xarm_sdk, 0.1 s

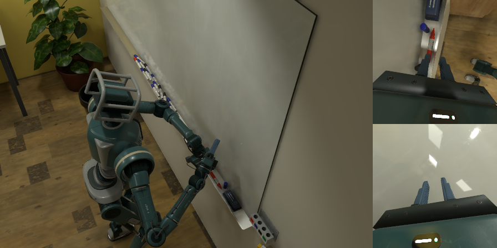R 436 -274 1187, 72 48 51, -23 -53 82, 31. L 457 -189 865, 27 -30 -91, -96 2 -29, 25. Base. Camera -232 -1250 2519, 32 62 -72, 90 -44 2
right.set_servo_cartesian([435.9, -273.8, 1186.6, 58.0, -15.6, 133.1])
right.set_gripper_position(237)
left.set_servo_cartesian([456.7, -188.6, 865.3, -162.3, -16.6, -96.1])
left.set_gripper_position(195)
base.move(0.0, 0.0, 0.0)

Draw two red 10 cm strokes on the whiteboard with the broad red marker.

right.set_servo_cartesian([439.0, -322.7, 1134.8, 61.5, -30.8, 126.7])
left.set_servo_cartesian([468.7, -200.6, 848.3, -162.3, -17.1, -95.6])
base.move(-0.1, 0.1, 0.0)
